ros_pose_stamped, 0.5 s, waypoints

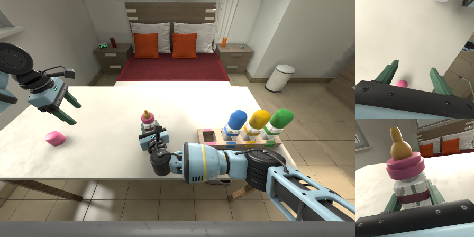R 560 130 54, 91 37 -17, 37 -93 0, 51. L 523 385 168, 6 -13 -99, -96 -27 -3, 76. Base. Head 0 49. Camera 201 0 504, 66 0 -75, 0 -100 0
right_pose: {position: {x: 0.5595, y: 0.1302, z: 0.0541}, orientation: {x: -0.752, y: -0.146, z: -0.632, w: 0.121}}
right_gripper: {position: 0.0512}
left_pose: {position: {x: 0.5230, y: 0.3855, z: 0.1685}, orientation: {x: 0.793, y: -0.605, z: 0.063, w: 0.032}}
left_gripper: {position: 0.0758}
base: {forward: 0.0000, left: 0.0000, turn_left: 0.000}
head: {pan: 0.001, tilt: 0.849}

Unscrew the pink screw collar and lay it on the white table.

right_pose: {position: {x: 0.5598, y: 0.1300, z: 0.0539}, orientation: {x: -0.752, y: -0.146, z: -0.631, w: 0.121}}
right_gripper: {position: 0.0399}
left_pose: {position: {x: 0.5324, y: 0.2867, z: 0.1913}, orientation: {x: 0.587, y: -0.808, z: 0.030, w: 0.027}}
base: {forward: -0.0001, left: -0.0001, turn_left: 0.000}
